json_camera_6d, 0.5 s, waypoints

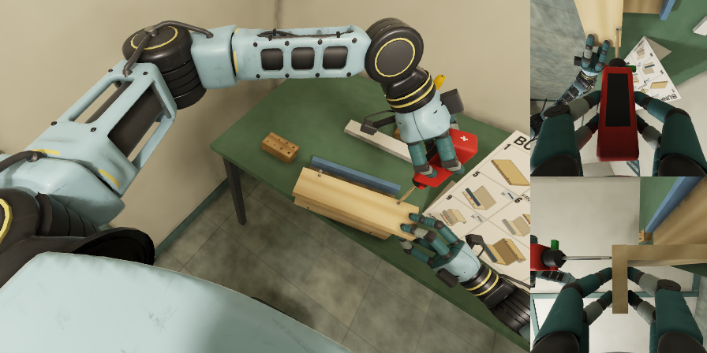R 319 110 524, -67 -62 41, 0 56 83, 11, tips 18 -12 131, 19 15 131, -19 15 130, -19 -12 130. L 309 -33 407, 66 61 43, 39 -77 50, 34, tips 19 24 129, 19 -27 130, -19 -28 130, -19 23 130. Base. Head 27 56. Camera 668, 0 -55 -83
{"right": {"position": [0.319, 0.110, 0.524], "rotation": [0.742, -0.556, 0.374, -0.001, 0.557, 0.831], "gripper": 0.011, "thumb": [0.018, -0.012, 0.131], "index": [0.019, 0.015, 0.131], "middle": [-0.019, 0.015, 0.130], "ring": [-0.019, -0.012, 0.130]}, "left": {"position": [0.309, -0.033, 0.407], "rotation": [-0.640, 0.166, 0.750, 0.386, -0.774, 0.501], "gripper": 0.034, "thumb": [0.019, 0.024, 0.129], "index": [0.019, -0.027, 0.130], "middle": [-0.019, -0.028, 0.130], "ring": [-0.019, 0.023, 0.130]}, "base": [0.000, 0.000, 0.000], "head": [0.465, 0.984]}

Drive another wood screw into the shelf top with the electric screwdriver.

{"right": {"position": [0.320, 0.109, 0.525], "rotation": [0.756, -0.544, 0.364, -0.001, 0.555, 0.832], "gripper": 0.000, "thumb": [0.018, 0.023, 0.107], "index": [0.019, -0.033, 0.086], "middle": [-0.019, -0.033, 0.089], "ring": [-0.019, 0.033, 0.090]}, "left": {"position": [0.309, -0.032, 0.411], "rotation": [-0.681, 0.262, 0.683, 0.221, -0.817, 0.533], "gripper": 0.019, "thumb": [0.019, -0.013, 0.109], "index": [0.019, 0.025, 0.094], "middle": [-0.019, 0.025, 0.095], "ring": [-0.019, -0.027, 0.094]}, "base": [0.000, 0.000, 0.000], "head": [0.464, 0.984]}
